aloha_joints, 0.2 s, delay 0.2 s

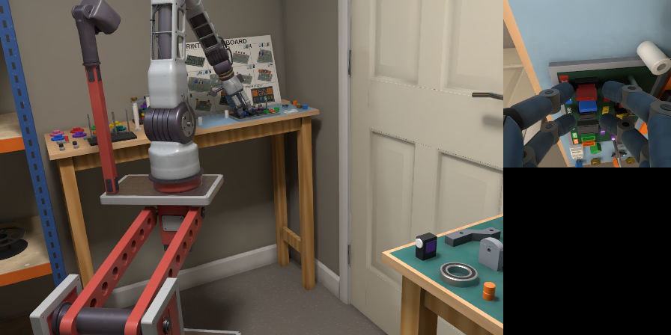R joints 11 7 130 -28 26 -21, 762 -140 885, 29 -27 -92, 82 57 9, 27, tips 18 -20 146, 18 23 147, -18 20 146, -18 -20 147. Torso joints 263. Base. Camera -1072 -509 1272, 93 18 -32, 17 -98 -6
[0.192, 0.117, 2.262, -0.494, 0.461, -0.372, 0.21, 0.018, -0.020, 0.146, 0.018, 0.023, 0.147, -0.018, 0.020, 0.146, -0.018, -0.020, 0.147, 0.263, 0.000, 0.000, 0.000]

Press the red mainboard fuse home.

[0.192, 0.073, 2.234, -0.435, 0.525, -0.439, 0.16, 0.018, -0.017, 0.146, 0.018, 0.018, 0.147, -0.018, 0.015, 0.146, -0.018, -0.015, 0.147, 0.263, 0.000, 0.000, 0.000]
